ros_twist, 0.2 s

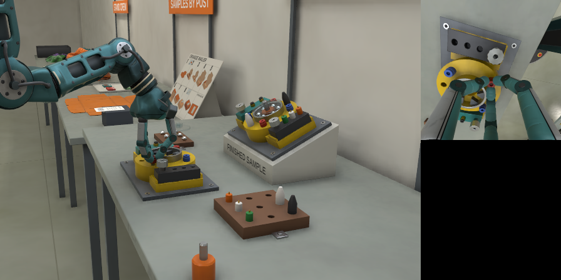R 384 -118 76, 0 0 -100, -57 82 0, 10, tips 0 -13 152, 12 7 152, -12 7 151. Base. Camera -462 -737 400, 84 46 -27, 48 -88 0

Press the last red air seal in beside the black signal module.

twist: {linear: {x: 0.001, y: -0.004, z: -0.019}, angular: {x: 0.00, y: 0.00, z: 0.00}}
gripper: {position: 0.000}
thumb: {thumb_x: 0.000, thumb_y: 0.000, thumb_z: 0.000}
index: {index_x: -0.001, index_y: -0.005, index_z: -0.001}
middle: {middle_x: 0.000, middle_y: 0.000, middle_z: 0.000}
cmd_vel: {linear: {x: 0.000, y: 0.000}, angular: {z: 0.00}}
